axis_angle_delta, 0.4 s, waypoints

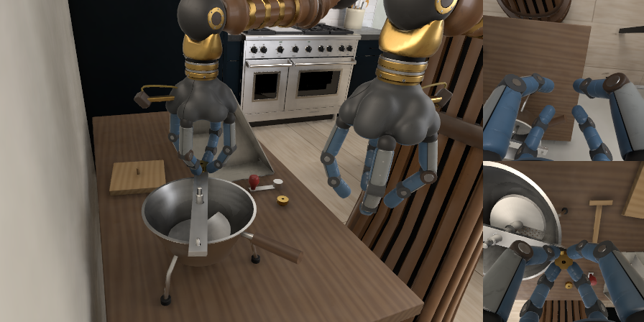R 609 -57 163, 0 0 -100, -76 -65 0, 22, tips 0 -21 178, 21 0 177, 1 21 178, -20 1 177. L 437 221 218, 0 0 -100, -71 71 0, 49, tips 0 35 179, 34 0 179, 0 -34 179, -34 0 179. Camera 841 540 508, -42 -78 -47, -89 45 6

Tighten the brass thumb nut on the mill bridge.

right position: 0.1 0.1 0.0; rotation: -0.02 -0.19 -0.98 0.1; gripper: 2.2; thumb: 0.0 -0.1 0.0; index: 0.1 0.0 0.0; middle: 0.0 0.1 0.0; ring: -0.1 0.0 0.0
left position: 0.1 0.0 0.0; thumb: 0.0 0.0 0.0; index: 0.0 0.0 0.0; middle: 0.0 0.0 0.0; ring: 0.0 0.0 0.0
